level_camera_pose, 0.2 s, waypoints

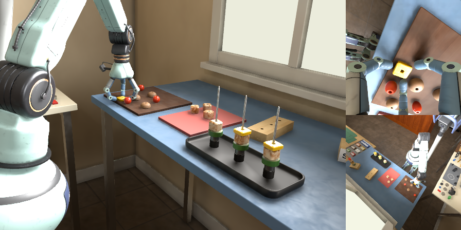R -188 392 1212, 0 100 -1, 82 1 57, 49, tips 0 -33 134, 28 17 133, -28 16 133. Base. Camera 405, 1 35 94, 100 -3 0
R453598553500600499582501557049t500500500i500500500m500500500 B500500500

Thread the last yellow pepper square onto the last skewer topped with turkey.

R453598553500600499582501557048t500503500i498499500m502499499
